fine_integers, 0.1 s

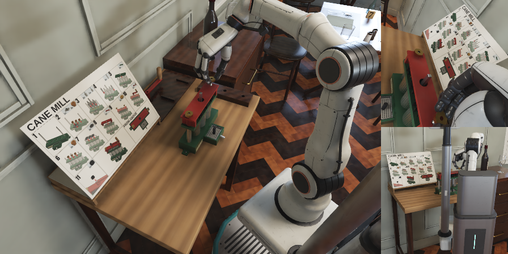R 551 1 213, 0 3 -100, 27 96 3, 17, tips 21 46 176, 33 85 177, 8 85 178, -14 61 80, -31 60 72. Camera -29 578 792, 53 -43 -73, -63 -78 0
55149,94,21304,-4214,-31114,-506,1747,2111,4618,17628,3318,8526,17741,833,8466,17753,-1418,6094,7959,-3121,5974,7219

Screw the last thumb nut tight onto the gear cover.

55168,174,21031,-4212,-31119,-496,225,2111,5318,17428,3318,8126,17641,833,8056,17552,-1438,6132,7939,-3068,5971,7217
